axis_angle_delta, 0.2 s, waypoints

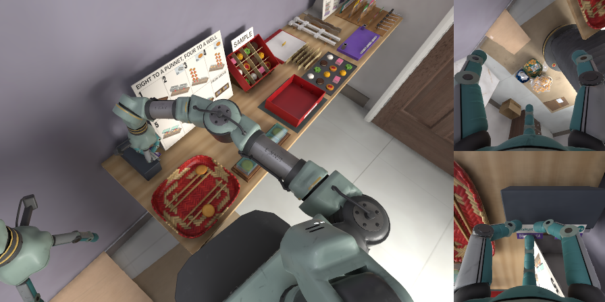R 634 -13 79, 0 0 -100, 94 -34 0, 22, tips 0 -23 144, 14 8 143, -15 9 143. L 378 304 294, 0 0 -100, 0 -100 0, 142, tips 0 82 147, 71 -41 147, -71 -41 147. Base. Camera 109 100 873, 38 -37 -85, -63 -77 5

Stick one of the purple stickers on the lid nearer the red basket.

right position: 0.1 -0.5 0.0; gripper: 1.3; thumb: 0.0 0.4 0.0; index: -0.3 -0.2 -0.1; middle: 0.4 -0.2 -0.1
left position: 0.0 0.0 0.0; rotation: 0.67 -0.70 -0.25 0.1
base: 0.0 0.0 0.0
